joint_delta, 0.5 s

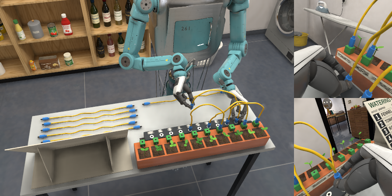R joints 19 24 -50 122 -31 -81 128, 492 -112 134, 69 44 -57, 55 -83 2, 2, tips 14 34 124, 16 58 125, 6 45 63. L joints 18 11 -43 95 -40 -65 135, 552 111 50, 73 -37 -57, -47 -88 -2, 2, tips 14 -34 124, 17 -58 126, 7 -46 62. Torso joints 333. Base. Camera 1208 -446 987, -68 12 -72, 19 98 -1

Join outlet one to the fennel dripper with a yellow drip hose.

R500500500500500500500498t502517494i503483493m500500500 L500500500500500500500508t500507499i499493499m500500502
